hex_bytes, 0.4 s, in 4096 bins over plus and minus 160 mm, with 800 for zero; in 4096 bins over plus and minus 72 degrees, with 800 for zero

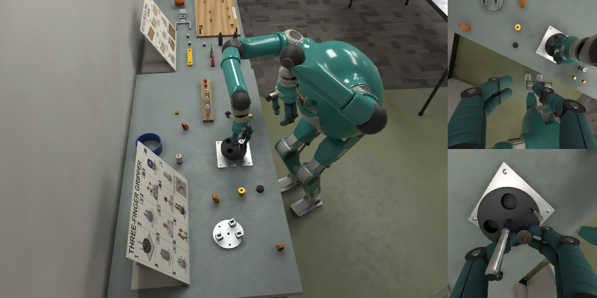R 75 1072 938, 5 100 3, 68 -5 73, 16, tips 0 -16 144, 12 18 146, -12 16 146. L 196 808 824, 0 100 0, -46 0 89, 33, tips 0 26 145, 12 -25 147, -12 -25 147. Base. Camera 1153, 0 77 64, 100 0 0

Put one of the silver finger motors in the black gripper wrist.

7FA80580A800800800D5F8007E580480083B80480083A802800800800800800800BC0800800800800800800800800800800800800
